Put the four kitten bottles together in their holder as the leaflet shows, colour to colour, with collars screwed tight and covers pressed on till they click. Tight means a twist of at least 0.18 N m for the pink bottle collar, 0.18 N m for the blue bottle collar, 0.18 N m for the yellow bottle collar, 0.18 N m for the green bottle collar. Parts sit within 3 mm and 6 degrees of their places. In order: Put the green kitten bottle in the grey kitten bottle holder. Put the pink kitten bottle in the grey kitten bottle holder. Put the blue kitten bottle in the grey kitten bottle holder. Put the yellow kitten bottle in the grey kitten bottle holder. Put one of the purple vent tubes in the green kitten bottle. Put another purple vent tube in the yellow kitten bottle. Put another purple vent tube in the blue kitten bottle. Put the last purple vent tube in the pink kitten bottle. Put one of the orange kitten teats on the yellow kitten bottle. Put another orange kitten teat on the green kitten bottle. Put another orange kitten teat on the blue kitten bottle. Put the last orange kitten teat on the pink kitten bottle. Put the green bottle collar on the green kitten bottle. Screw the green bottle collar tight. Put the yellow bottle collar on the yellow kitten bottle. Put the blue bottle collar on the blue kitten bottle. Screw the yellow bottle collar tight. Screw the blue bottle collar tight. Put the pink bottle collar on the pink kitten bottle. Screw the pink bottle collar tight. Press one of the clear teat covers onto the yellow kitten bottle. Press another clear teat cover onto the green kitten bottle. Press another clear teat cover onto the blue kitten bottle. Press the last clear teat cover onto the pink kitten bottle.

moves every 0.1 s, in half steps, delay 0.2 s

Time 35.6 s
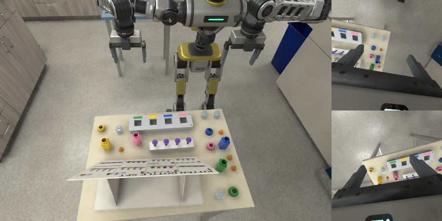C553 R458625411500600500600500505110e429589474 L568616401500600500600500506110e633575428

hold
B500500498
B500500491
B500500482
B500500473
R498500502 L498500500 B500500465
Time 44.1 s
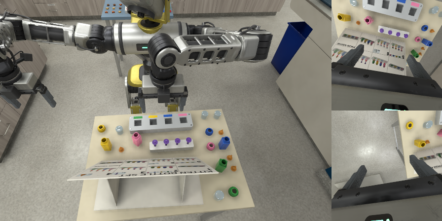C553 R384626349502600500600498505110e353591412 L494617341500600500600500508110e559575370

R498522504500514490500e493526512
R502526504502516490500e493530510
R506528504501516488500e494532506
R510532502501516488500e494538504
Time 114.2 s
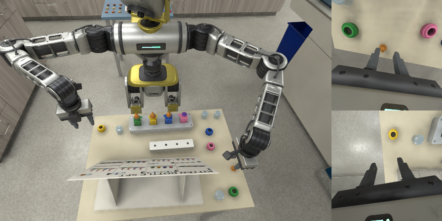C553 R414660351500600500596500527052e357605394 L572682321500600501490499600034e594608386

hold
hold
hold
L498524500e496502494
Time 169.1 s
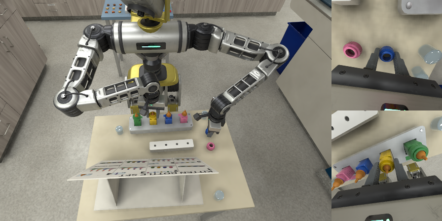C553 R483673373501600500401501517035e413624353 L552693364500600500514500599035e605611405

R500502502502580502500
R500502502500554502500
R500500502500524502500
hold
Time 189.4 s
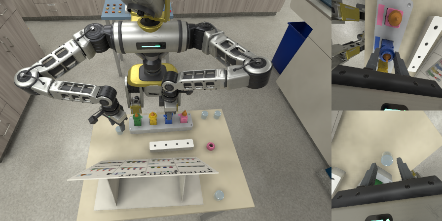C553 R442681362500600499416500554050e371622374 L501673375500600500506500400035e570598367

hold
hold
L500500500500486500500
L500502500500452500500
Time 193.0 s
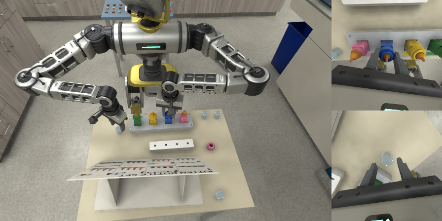C553 R442681362500600499416500554050e371622374 L501673375500600500403500524035e572608368

L500500500500616500500
L500500500500616500500
L500500500500616500500
L500500500500616500500e494486498
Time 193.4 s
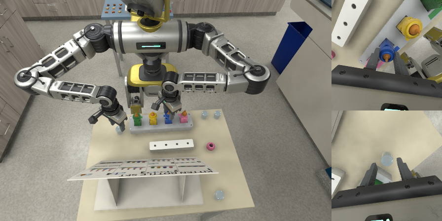C553 R442681362500600499416500555050e371622374 L501673375500600500454500589035e572606367

L500500500500618500500
L500502500500618500500
L500502500500616500500
L500500500500616500500
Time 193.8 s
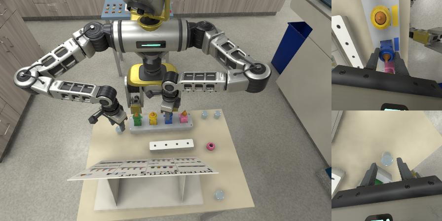C553 R442681362500600499416500555050e371621374 L501673375500600500537500593035e572603367

L500500500500616500500
L500500500500616500500
L500500500500616500500
L500500500500616500500e498486500
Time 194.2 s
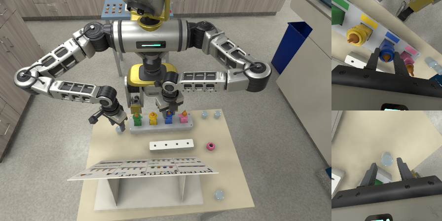C553 R442681362500600499416500554050e371621374 L501673375500600500594500534035e571602367

L500502500500618500500
L500502500500618500500
L500502498500616500500
L500502500500616500500e496490498
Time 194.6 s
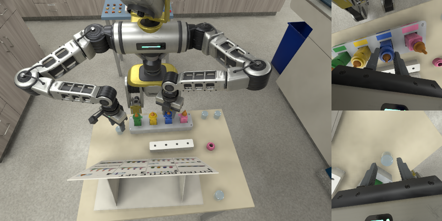C553 R442681362500600499416500554050e371622374 L501673375500600500587500451035e571600367

L500502500500608500500
L500502500500588500500
L500502500500562500500
L500502500500530500500
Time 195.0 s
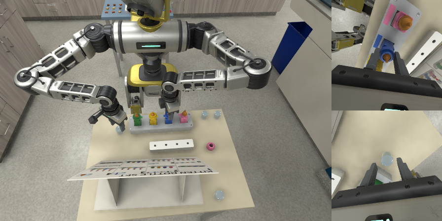C553 R442681362500600499416500555050e371621374 L502673375500600500525500403035e570599367

hold
hold
L500500500500500500514
L500500500500500500511
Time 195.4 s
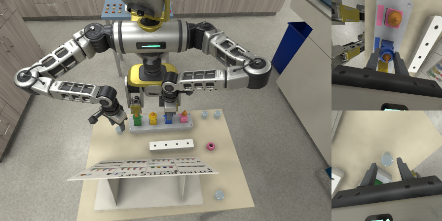C553 R442681362500600499416500555050e371622374 L502673375500600500505500400035e570599367

hold
hold
L500500500500486500500
L500500500500452500500
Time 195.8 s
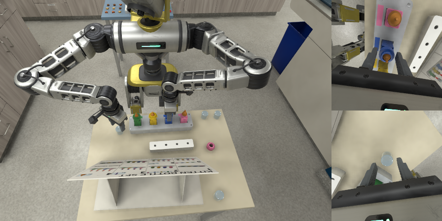C553 R442681362500600499416500554050e371622374 L502673375500600500505500400046e570599367

L500500500500418500500
L500500500500398500500e498500500
L500500500498388500500
L500500500498384500500
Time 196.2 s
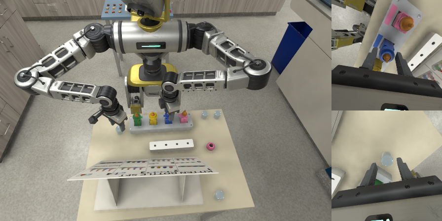C553 R442681362500600499416500554050e371621374 L501674375500600500545500411046e571600367

L500502500500384500500
L500500498500384500500
L500500500500384500500e500506500
L500500502500384500500
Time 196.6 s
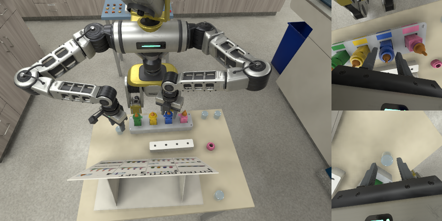C553 R442681362500600499416500555050e371621374 L501674375500600500597499474046e571601367

L500500500500384500500
L500500500500384500500
L500500500498384500500e502504500
L500500500498384500500
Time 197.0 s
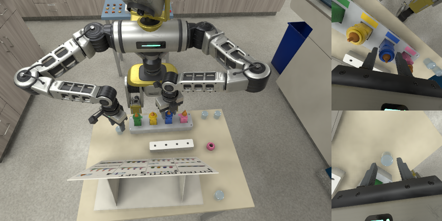C553 R442681362500600499416500555050e371621374 L501674375501600500583499556046e571603367

L500500500500384500500
L500500500500384502500e504508504
L500500500500384500500
L500500500500384500500
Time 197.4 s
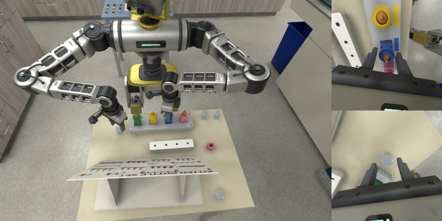C553 R442681362500600499416500554050e371621375 L501674375501600500512500599046e572605367

L500498500500382500500
L500500500500384500500
L500500500500384500500e498504500
L500500500500384500500
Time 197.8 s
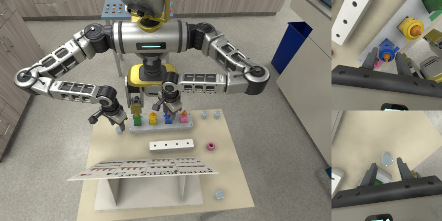C553 R442681362500600499416500554050e371622374 L501673375500600500433500574046e572607368

L500500500500392500500
L500500500500412500500
L500500500500438498480
L500500500500470498500
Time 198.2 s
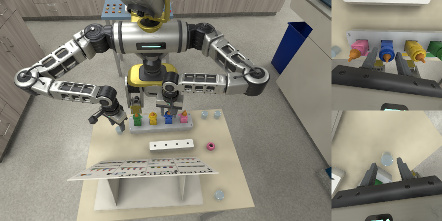C553 R442681362500600499416500555050e371622374 L501673375500600500400500503046e573608368

L498500500500492500500
hold
hold
hold
